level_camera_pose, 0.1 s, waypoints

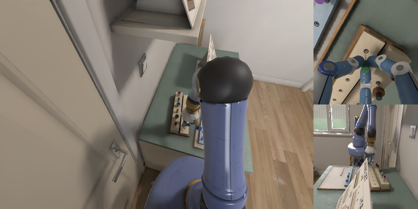R 174 689 370, 1 100 0, -98 1 19, 8, tips 0 -11 146, 9 5 147, -12 7 146. Base. Camera 782, 0 80 60, 100 0 0
R544672342501600500402501519008t500500500i500500500m500500500 B500500500

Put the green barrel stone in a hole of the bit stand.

R543674342500600500402500521000t500505498i493497496m507496497
